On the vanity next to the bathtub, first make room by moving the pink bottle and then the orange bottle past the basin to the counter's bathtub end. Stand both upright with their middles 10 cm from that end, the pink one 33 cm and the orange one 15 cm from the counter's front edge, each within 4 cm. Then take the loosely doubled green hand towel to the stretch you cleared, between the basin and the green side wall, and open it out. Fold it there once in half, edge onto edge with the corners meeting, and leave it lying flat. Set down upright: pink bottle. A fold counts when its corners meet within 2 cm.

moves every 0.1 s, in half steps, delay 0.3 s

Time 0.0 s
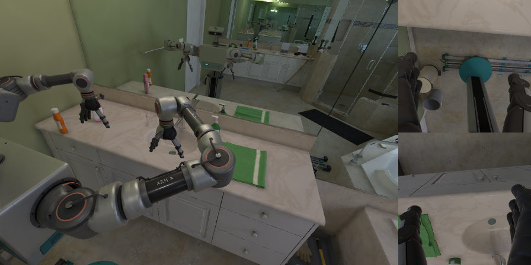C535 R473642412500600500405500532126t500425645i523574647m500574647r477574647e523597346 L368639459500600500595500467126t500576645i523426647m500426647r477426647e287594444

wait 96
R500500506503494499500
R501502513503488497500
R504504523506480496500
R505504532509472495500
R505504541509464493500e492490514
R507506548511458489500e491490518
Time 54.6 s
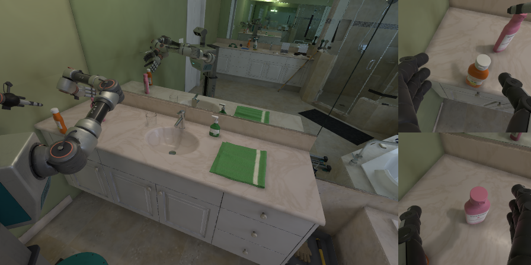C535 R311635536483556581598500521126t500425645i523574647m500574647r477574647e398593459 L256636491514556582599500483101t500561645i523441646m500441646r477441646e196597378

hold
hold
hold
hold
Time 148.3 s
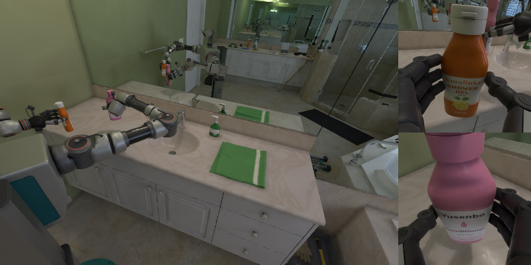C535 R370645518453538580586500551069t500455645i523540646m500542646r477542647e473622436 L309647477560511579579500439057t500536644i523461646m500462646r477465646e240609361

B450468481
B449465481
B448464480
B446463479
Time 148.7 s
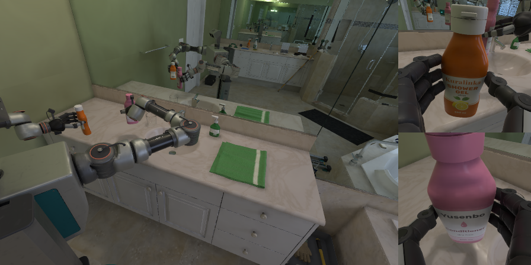C535 R407645508458538583589500545069t500455645i523540646m500542646r477542647e510622418 L344647471565511575576500435057t500536644i523461646m500462646r477465646e273609359

B445460479
B445457479
B444456478
B444455477
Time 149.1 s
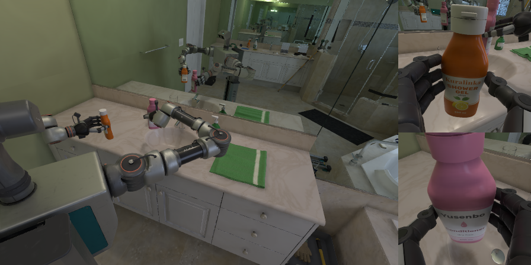C535 R447645497463538585592500539069t500455645i523540646m500542646r477542647e544622401 L382647464570511571571500430057t500536644i523461646m500462646r477465646e304609357

B445453477
B445453478
B446451478
R499498497 B447450477
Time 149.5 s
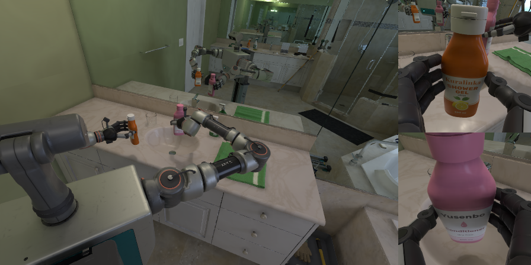C535 R486645486468538587594500534069t500455645i523540646m500542646r477542647e572622387 L419647457574511566567500426057t500536644i523461646m500462646r477465646e330609356

B448450477
B450449478
B451449478
B452449478
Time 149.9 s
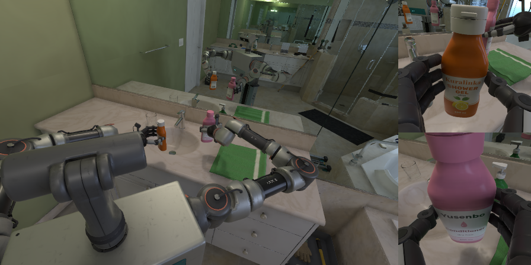C535 R530645472475538589596500527069t500455645i523540646m500542646r477542647e610622366 L461647448578511561561500421057t500536644i523461646m500462646r477465646e366609353

B454449478
B457449479
B459450480
B461452481
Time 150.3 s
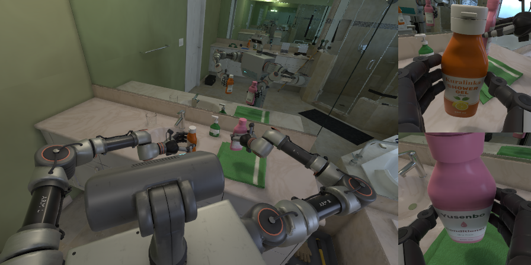C535 R574645457481538591598500520069t500455645i523540646m500542646r477542647e645622346 L503647438582511555556500417057t500536644i523461646m500462646r477465646e401609350

B463453481
B465455482
B468456483
B471458484
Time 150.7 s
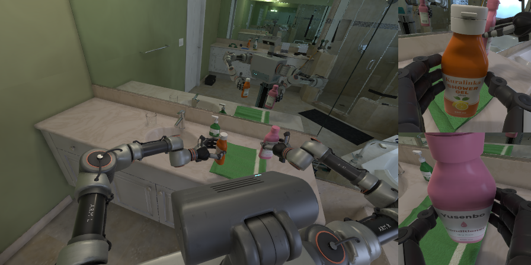C535 R613645443487538592599501514069t500455645i523540646m500542646r477542647e678622328 L542647428586511550550500414057t500536644i523461646m500462646r477465646e434609347

B472460484
B475463485
B477466487
R498496499501500498500 B479468488
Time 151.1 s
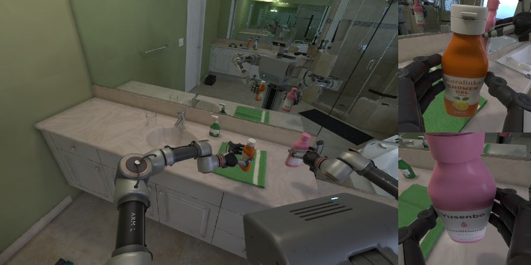C535 R646645430492538592600501509069t500455645i523540646m500542646r477542647e704622312 L574647419588511545546500411057t500536644i523461646m500462646r477465646e462609344

B482471489
B484474490
B487477492
R496498499 B489481493
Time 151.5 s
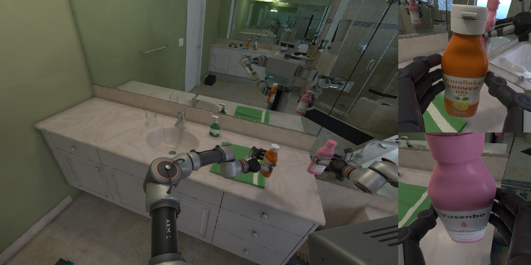C535 R674645418496537593600500504069t500455645i523540646m500542646r477542647e728622296 L601647411590511541541500409057t500536644i523461646m500462646r477465646e488609341

B491485494
B493488495
B495491497
B497494498
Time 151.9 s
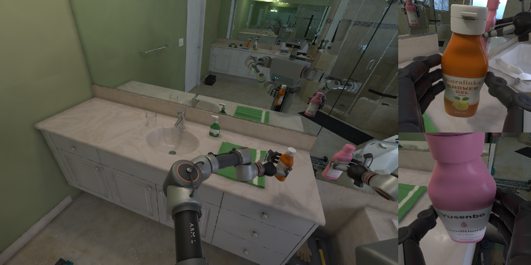C535 R688645413498537593600500502069t500455645i523540646m500542646r477542647e737622291 L615647408591511539539500408057t500536644i523461646m500462646r477465646e498609340

hold
hold
hold
hold
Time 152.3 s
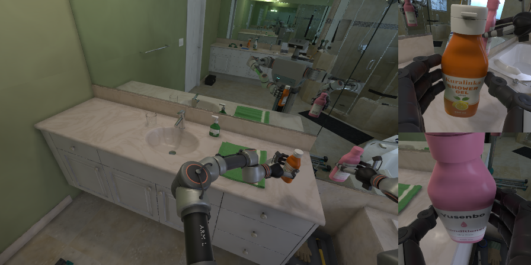C535 R694645410499537593600500501069t500455645i523540646m500542646r477542647e742622288 L621647406592511538538500408057t500536644i523461646m500462646r477465646e504609340

hold
hold
hold
hold
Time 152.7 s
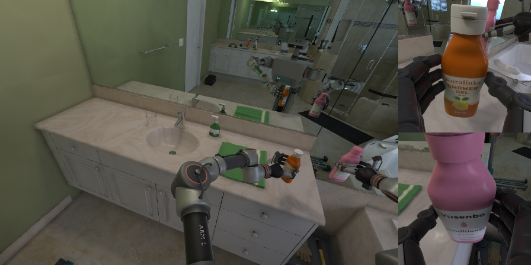C535 R694645410500537593600500501069t500455645i523540646m500542646r477542647e742622288 L621647406592511538538500408057t500536644i523461646m500462646r477465646e504609340

hold
hold
hold
hold
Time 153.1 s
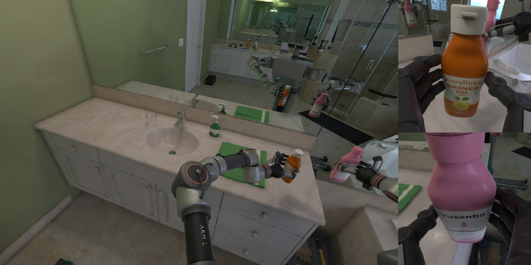C535 R694645410500537593600500501069t500455645i523540646m500542646r477542647e743622288 L621647406592511538538500408057t500536644i523461646m500462646r477465646e504609340

hold
hold
hold
hold
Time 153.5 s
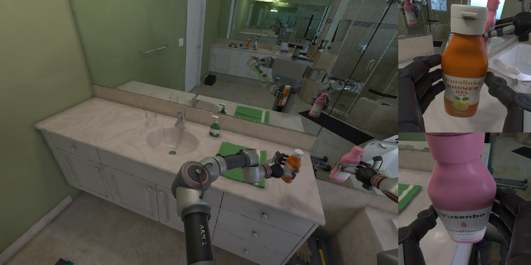C535 R694645410500537593600500501069t500455645i523540646m500542646r477542647e743622288 L621647406592511538538500408057t500536644i523461646m500462646r477465646e504609340

hold
hold
hold
hold
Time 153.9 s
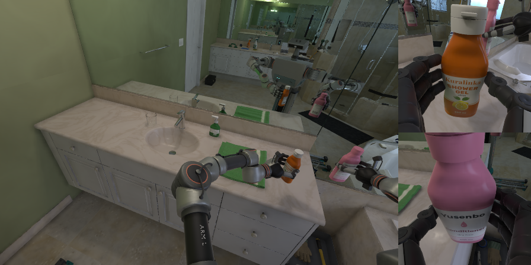C535 R694645410500537593600500501069t500455645i523540646m500542646r477542647e743622288 L621647406592511538538500408057t500536644i523461646m500462646r477465646e504609340

hold
hold
hold
hold
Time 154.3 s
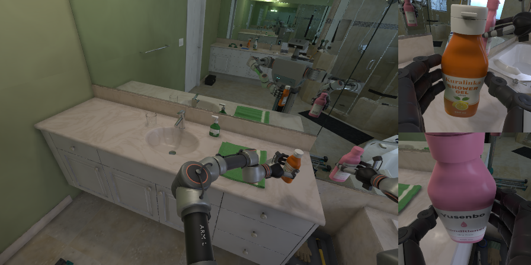C535 R694645410500537593600500501069t500455645i523540646m500542646r477542647e743622288 L621647406592511538538500408057t500536644i523461646m500462646r477465646e504609340

hold
hold
hold
hold
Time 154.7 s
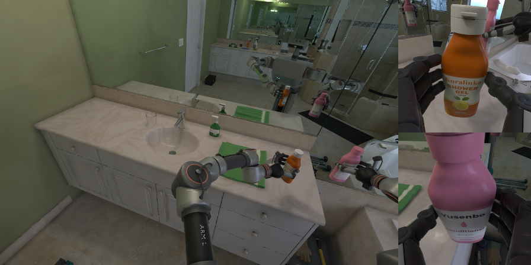C535 R694645410500537593600500501069t500455645i523540646m500542646r477542647e743622288 L621647406592511538538500408057t500536644i523461646m500462646r477465646e504609340

hold
hold
hold
hold
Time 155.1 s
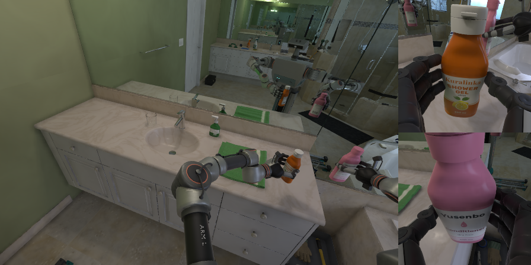C535 R694645410500537593600500501069t500455645i523540646m500542646r477542647e743622288 L621647406592511538538500408057t500536644i523461646m500462646r477465646e504609340

hold
hold
hold
hold
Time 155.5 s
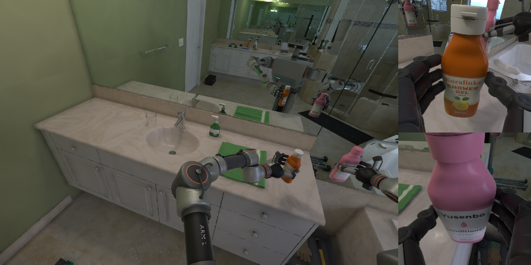C535 R694645410500537593600500501069t500455645i523540646m500542646r477542647e743622288 L621647406592511538538500408057t500536644i523461646m500462646r477465646e504609340

hold
hold
hold
hold
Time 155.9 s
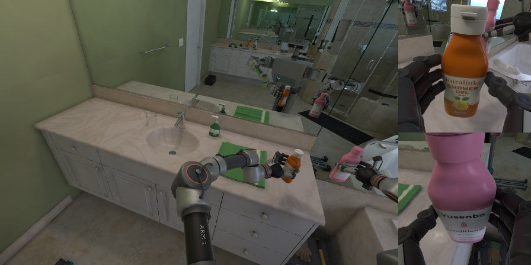C535 R694645410500537593600500501069t500455645i523540646m500542646r477542647e743622288 L621647406592511538538500408057t500536644i523461646m500462646r477465646e504609340

hold
hold
hold
hold
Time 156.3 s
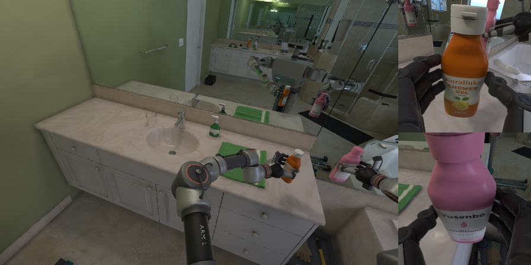C535 R694645410500537593600500501069t500455645i523540646m500542646r477542647e743622288 L621647406592511538538500408057t500536644i523461646m500462646r477465646e504609340

hold
hold
hold
hold
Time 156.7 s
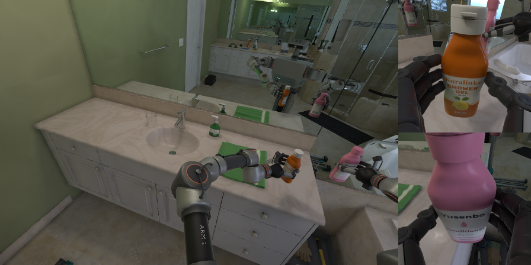C535 R694645410500537593600500501069t500455645i523540646m500542646r477542647e743622288 L621647406592511538538500408057t500536644i523461646m500462646r477465646e504609340

hold
hold
hold
hold
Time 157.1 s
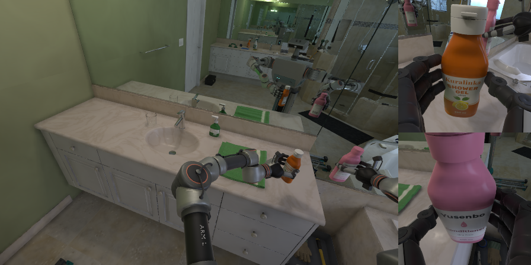C535 R694645410500537593600500501069t500455645i523540646m500542646r477542647e743622288 L621647406592511538538500408057t500536644i523461646m500462646r477465646e504609340

hold
hold
hold
hold
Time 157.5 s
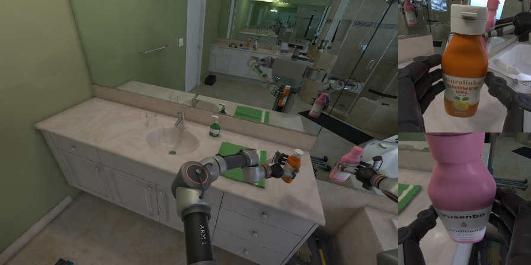C535 R694645410500537593600500501069t500455645i523540646m500542646r477542647e743622288 L621647406592511538538500408057t500536644i523461646m500462646r477465646e504609340

hold
hold
hold
hold
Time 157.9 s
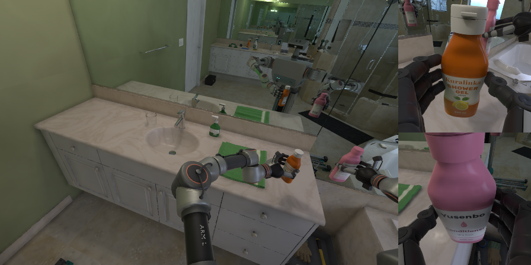C535 R694645410500537593600500501069t500455645i523540646m500542646r477542647e743622288 L621647406592511538538500408057t500536644i523461646m500462646r477465646e504609340

hold
hold
hold
hold
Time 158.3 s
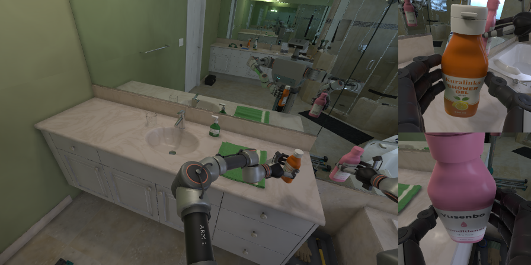C535 R694645410500537593600500501069t500455645i523540646m500542646r477542647e743622288 L621647406592511538538500408057t500536644i523461646m500462646r477465646e504609340

hold
hold
hold
R491504512
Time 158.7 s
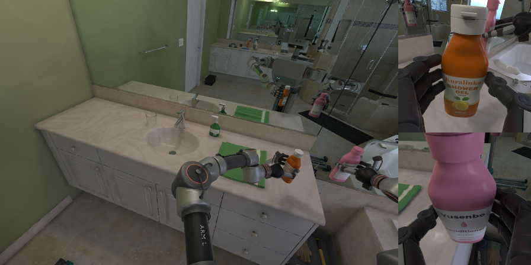C535 R694645410500537593600500501069t500455645i523540646m500542646r477542647e743622288 L621647406592511538538500408057t500536644i523461646m500462646r477465646e504609340

R483510528500498500500
R469518550500496500500
R458526567500496500500
R452532578500496500500
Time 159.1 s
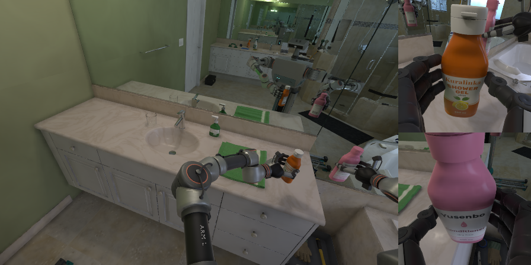C535 R693646412499537593600500501069t500455645i523540646m500542646r477542647e742621292 L621647405592511538538500408057t500536644i523461646m500462646r477465646e504609340

R451534582500496500500
R450532583500494500500
R451532582502494501500e453492587
R457536571
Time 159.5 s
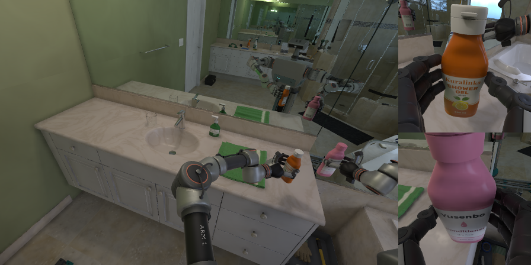C535 R685652426497538593600500504069t500455645i523540646m500542646r477541647e738619306 L621647406592511538538500408057t500536644i523461646m500462646r477465646e504609340

R464536559501498498500
R475540542501498498500
R485538526
R494528515
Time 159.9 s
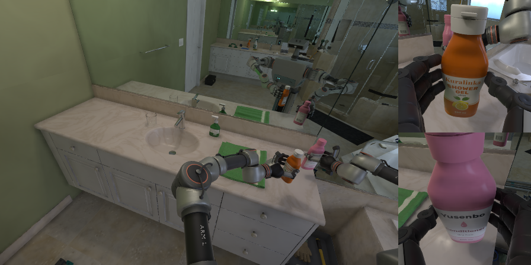C535 R674661445493537592600500508069t500455645i523540646m500542646r477541647e725618328 L621647406592511538538500408057t500536644i523461646m500462646r477465646e504609340

R495518507
R499508502500500500500
R498500499
hold
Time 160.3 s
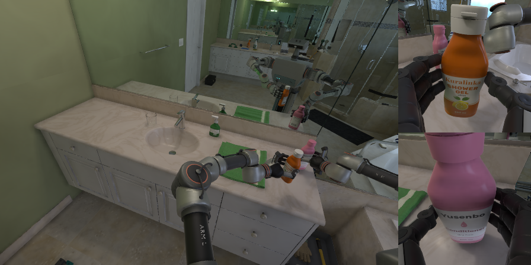C535 R671669451492537592600500508069t500455645i523540646m500542646r477542647e722621333 L621647406592511538538500408057t500536644i523461646m500462646r477465646e504609340

hold
hold
hold
hold
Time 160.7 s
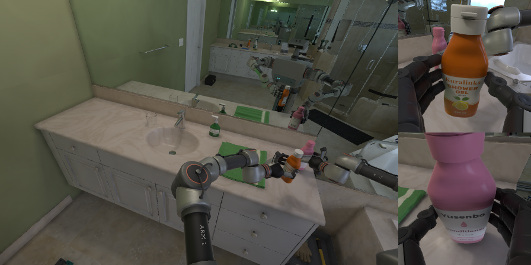C535 R671670452492537592600500508069t500455645i523540646m500542646r477542647e721621333 L621647406592511538538500408057t500536644i523461646m500462646r477465646e504609340

R499496497
hold
hold
hold
